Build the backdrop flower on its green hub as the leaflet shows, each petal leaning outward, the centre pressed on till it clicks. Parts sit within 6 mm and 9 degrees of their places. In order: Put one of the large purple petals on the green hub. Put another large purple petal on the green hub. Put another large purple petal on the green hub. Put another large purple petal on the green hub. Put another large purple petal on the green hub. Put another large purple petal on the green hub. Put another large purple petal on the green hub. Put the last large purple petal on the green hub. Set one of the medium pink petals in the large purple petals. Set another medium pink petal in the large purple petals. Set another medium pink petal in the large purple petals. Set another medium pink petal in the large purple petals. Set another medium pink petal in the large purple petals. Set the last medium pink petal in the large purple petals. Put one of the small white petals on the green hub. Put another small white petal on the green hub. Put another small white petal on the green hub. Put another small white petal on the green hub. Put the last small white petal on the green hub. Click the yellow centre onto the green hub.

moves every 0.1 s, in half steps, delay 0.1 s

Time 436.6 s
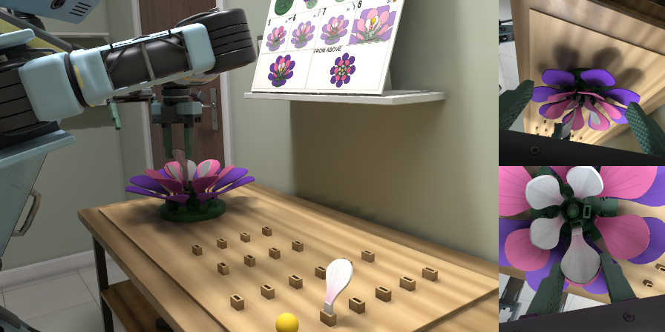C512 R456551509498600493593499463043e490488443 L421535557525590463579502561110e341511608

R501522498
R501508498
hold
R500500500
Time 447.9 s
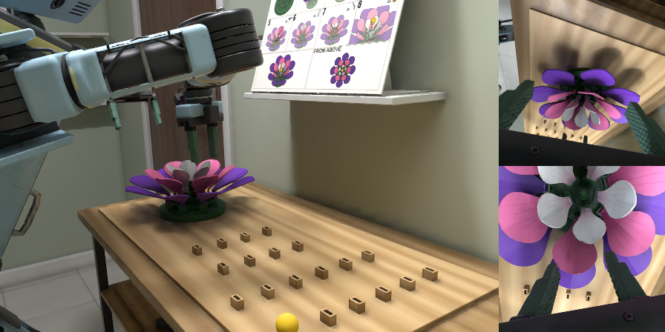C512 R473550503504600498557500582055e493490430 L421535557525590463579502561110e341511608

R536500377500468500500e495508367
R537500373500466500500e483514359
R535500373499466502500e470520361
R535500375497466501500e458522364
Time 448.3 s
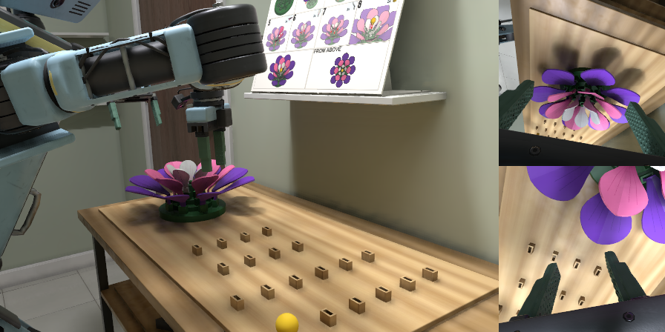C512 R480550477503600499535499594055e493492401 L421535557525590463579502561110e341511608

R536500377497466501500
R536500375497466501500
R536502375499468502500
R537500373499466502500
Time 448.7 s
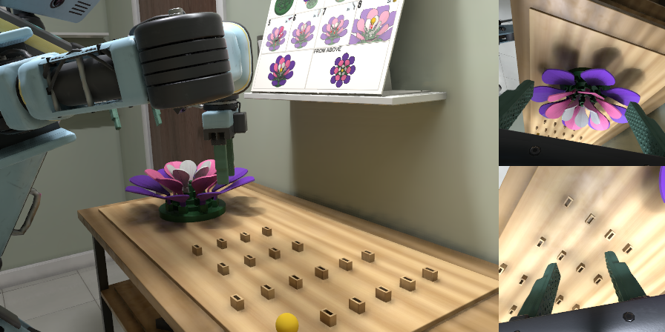C512 R488550449502600500509500600055e481498372 L421535557525590463579502561110e341511608

R536500375497466501500
R536502375498466499500
R537504373498466499500
R538514376497468501500e426530454
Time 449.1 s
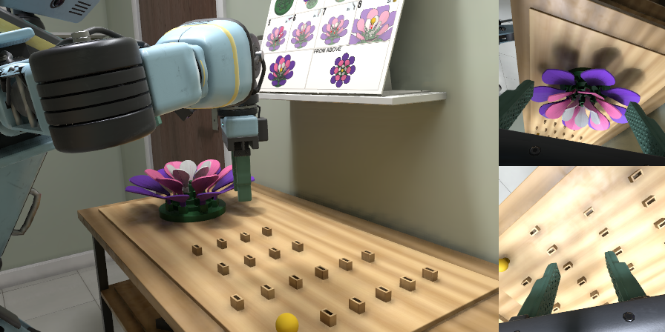C512 R496550421501600501483500599055e462505352 L421535557525590463579502561110e341511608

R538532376497468501500e434530463 Le502508501
R537548380497468501500e440524471
R534562389498470499500e450514478
R526576408498474499500e466510487
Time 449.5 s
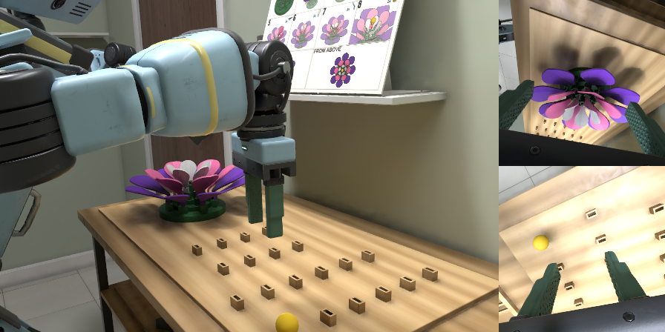C512 R505557394500600500459500591055e447511343 L421535557525589463579502561110e341512608

R520578435498482499500e481502492
R514576462498490499500e494498498
R507570483e502500501
R505556497e506498502
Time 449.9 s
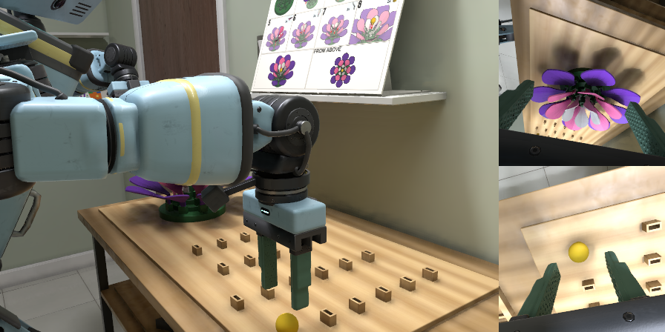C512 R509574378499600500447500585055e442512341 L421535557525590463579502561110e341512608

R500540500500500500500e509502505
R499522502
hold
R500502500
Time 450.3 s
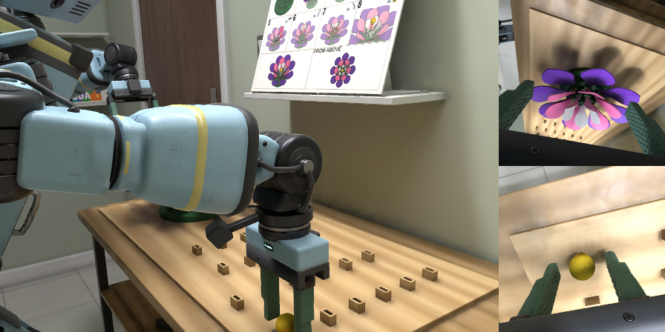C512 R509583378499600500446500584055e443512341 L421535557525590463579502561110e341512608

hold
hold
R500500500500500500460
R500500500500500500460
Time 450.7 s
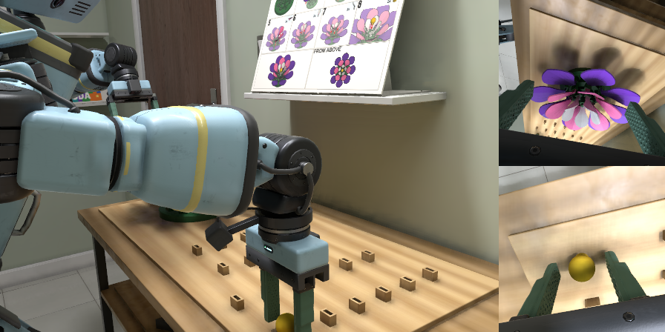C512 R509583378500600500446500584054e443512341 L421535557525590463579502561110e341512608

R500500500500500500460
R500500500500500500468
hold
hold
R500492500
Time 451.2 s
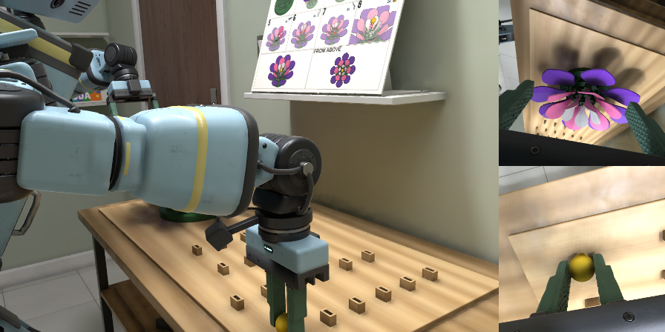C512 R509583378500600500446500584028e443512341 L421535557525590463579502561110e341512608

R500478500
R499460502
R498440506
R494422521
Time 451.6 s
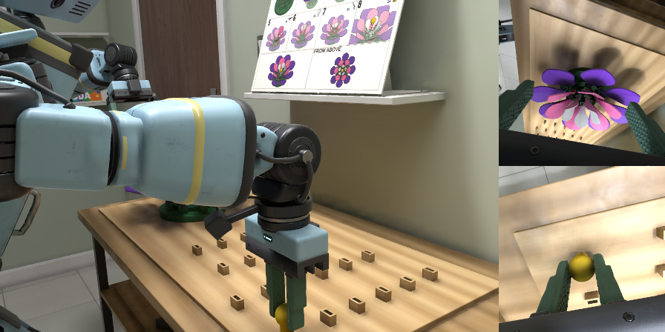C512 R509578378500600500446500584028e442512341 L421535557525590463579502561110e341512608

R485412543e508500502
R476412570e522500509
R468416597e543492517
R462428616e559482527
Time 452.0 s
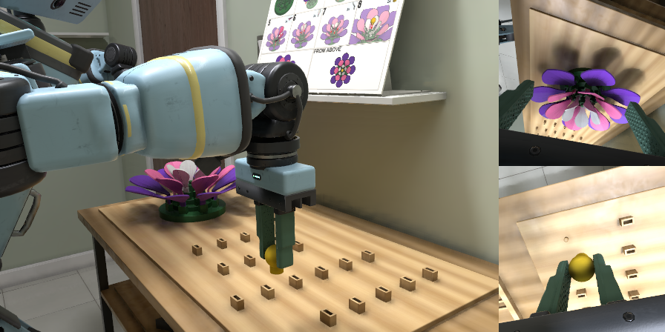C512 R506560387500600500446500584028e444511342 L421535557525590463579502561110e341512608

R458450623
R457470625
R457488625
R457498627
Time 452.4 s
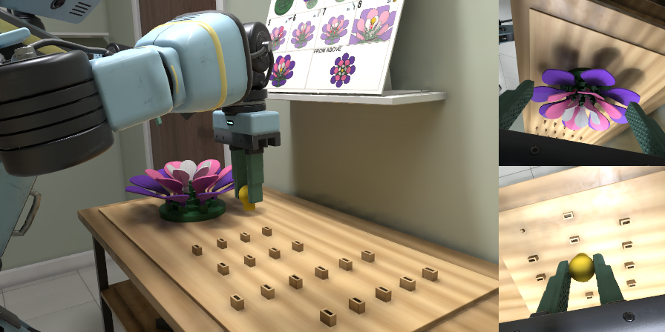C512 R497547413500600499446501584028e458507349 L421535557525590463579502561110e341512608

R456502629
R457502627e582464588
R459502627e579458602
R459500626
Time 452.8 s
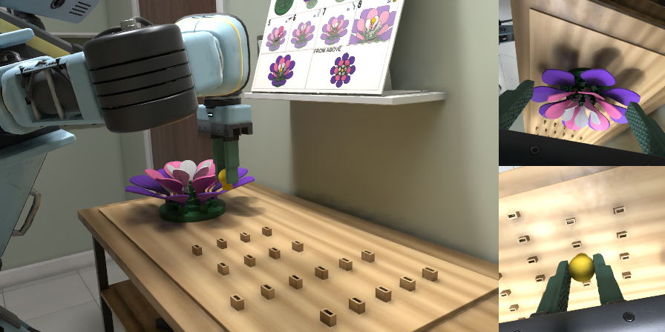C512 R487547441500600499446501584028e476500365 L421535557525590463579502561110e341512608

R457502627
R457500627
R457500625e540476634
R457502625e526476638
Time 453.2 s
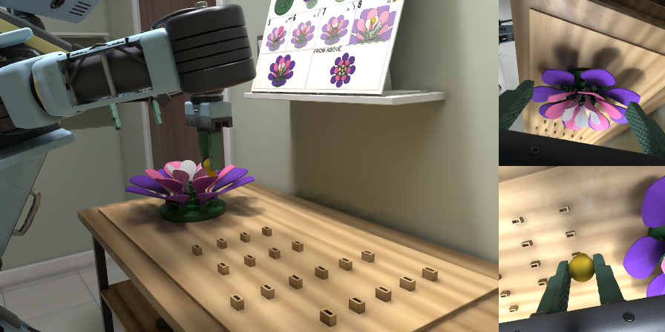C512 R478547468500600499446501584028e490493392 L421535557525590463579502561110e341512608

R457502625e514482636
R457502625e503488633
R459500626e491490631
R462508616
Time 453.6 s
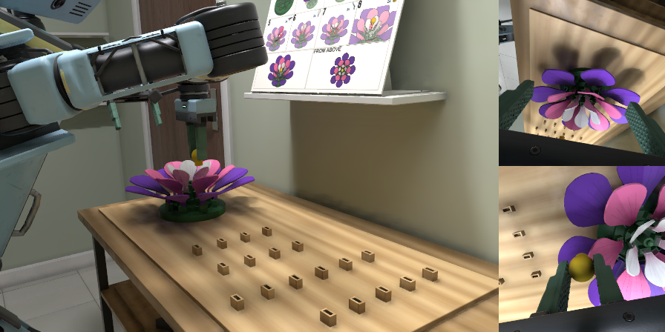C512 R468547496500600499446501584028e494489423 L421535557525590463579502561110e341512608

R466522603
R477540575
R486552546
R495552522
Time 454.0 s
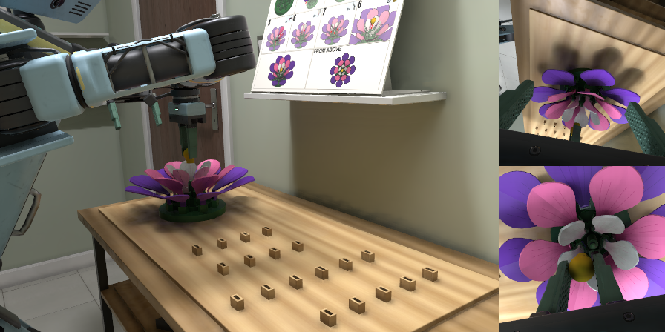C512 R461551517500600499446501584028e490491446 L421535557525590463579502561110e341512608

R498544508
R499528502e502510501
Re500498500 Le500500500
R501500498
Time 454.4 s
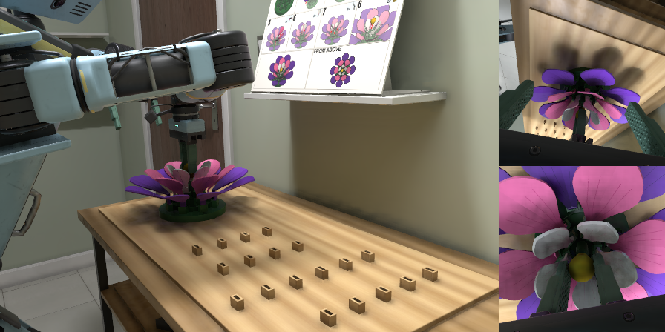C512 R460561520500600500446500584028e489496449 L421535557525590463579502561110e341512608

hold
hold
hold
R499502502
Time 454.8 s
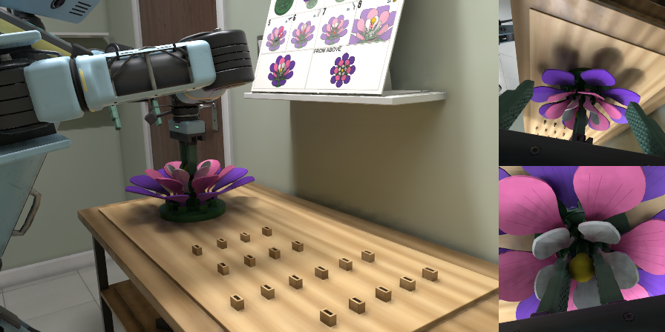C512 R460561520500600500446500584028e489495449 L421535557525590463579502561110e341512608

R501508503
R502512501
R500512500
R498514499
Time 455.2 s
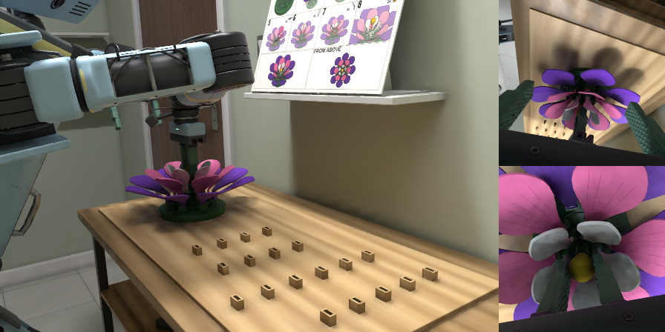C512 R460563520500600500446501584028e489496450 L421535557525590463579502561110e341512608

R500516500
R500514500
R500514500
hold
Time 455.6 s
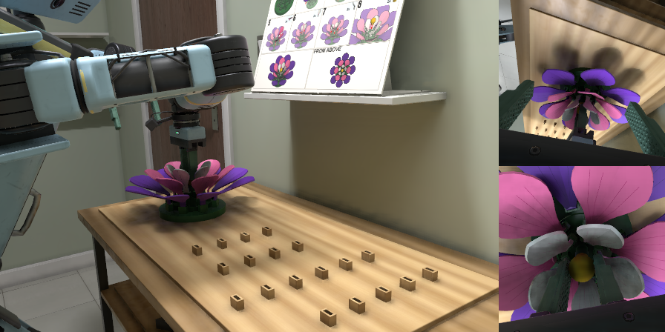C512 R460565520500600500446501584028e489498450 L421535557525590463579502561110e341512608

hold
R500504500
R500496500
hold
hold
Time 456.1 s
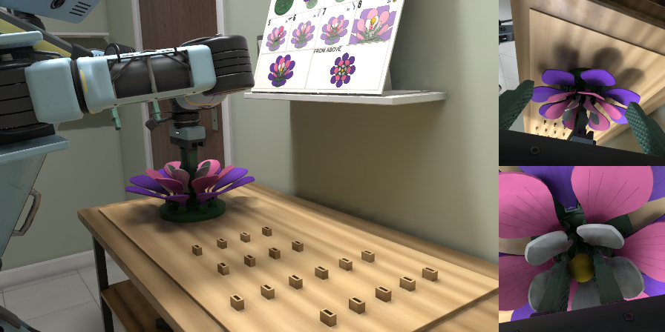C512 R460565520500600500446501584028e489498450 L421535557525590463579502561110e341512608

hold
hold
R500498500500500500514
R500500500500500500508
R500492500
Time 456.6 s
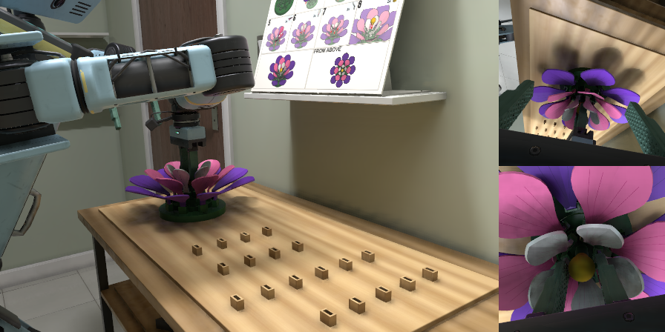C512 R460564520500600500446500584040e489498450 L421535557525590463579502561110e341512608

R500478500
R500454500
R499436497e497460497
R493422496
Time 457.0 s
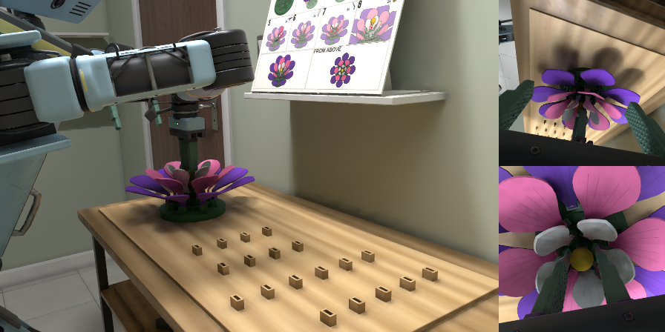C512 R460557520500600500446500584036e489495449 L421535557525590463579502561110e341512608

R486416491
R476420484
R467434479
R465452479
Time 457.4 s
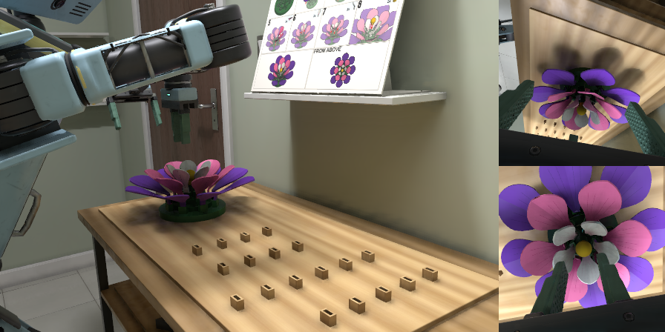C512 R456540517500600500446500584036e488485447 L421535557525590463579502561110e341512608

R469472480e493474496
R481488488
hold
R500500500
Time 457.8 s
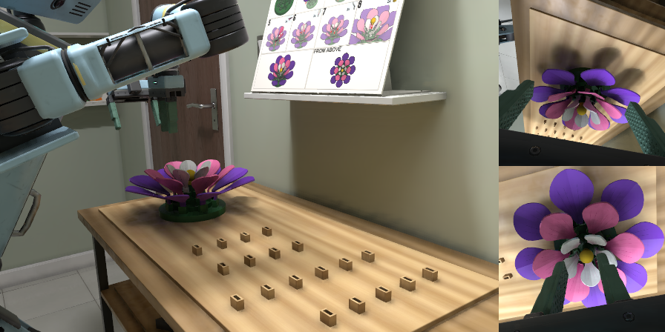C512 R450534514500600500446500584036e487480446 L421535557525590463579502561110e341512608

hold
hold
hold
hold
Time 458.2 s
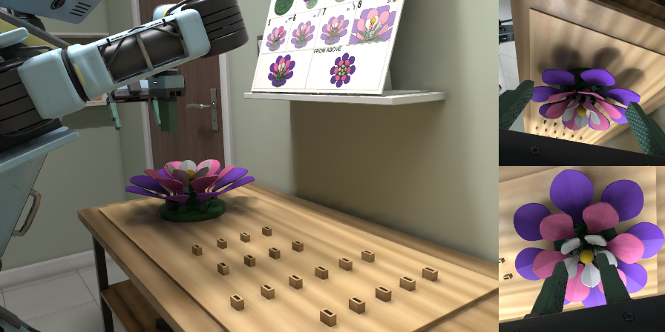C512 R450534514500600500446500584036e487480446 L421535557525590463579502561110e341512608

hold
hold
hold
hold
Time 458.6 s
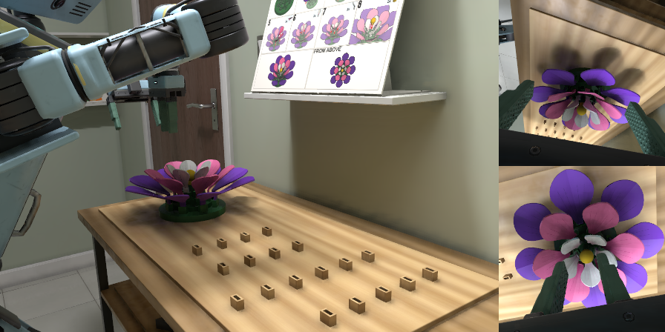C512 R451534514500600500446500584036e487480446 L421535557525590463579502561110e341512608

done
